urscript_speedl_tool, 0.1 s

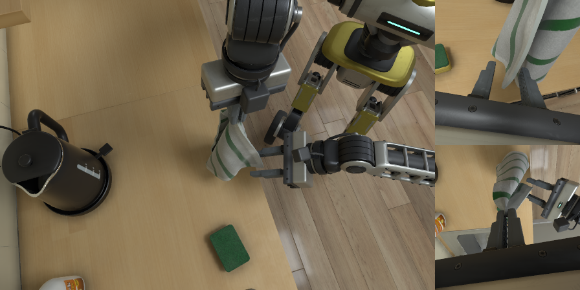R 31 452 219, -5 99 -9, 94 8 33, 4. L 87 661 196, -83 56 7, 9 0 100, 36. Camera 1706, 0 94 34, 100 0 0

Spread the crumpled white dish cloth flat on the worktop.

speedl(in_tool([0.000, 0.000, 0.000, 0.00, 0.00, 0.00]), a=5) # right
rq_move(255) # right
speedl(in_tool([0.000, 0.000, 0.000, 0.00, 0.00, 0.00]), a=5) # left
rq_move(255) # left
